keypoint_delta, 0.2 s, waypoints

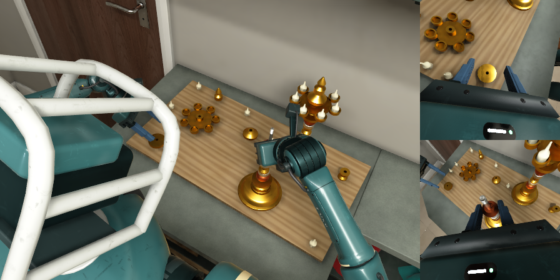R 142 703 552, -16 71 69, 97 0 23, 34. L -163 849 731, 68 70 -21, -29 0 -96, 66. Base. Camera 927, 0 78 63, 100 0 0

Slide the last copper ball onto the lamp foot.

R500528499511500503488500498 L500500500500500500500500500
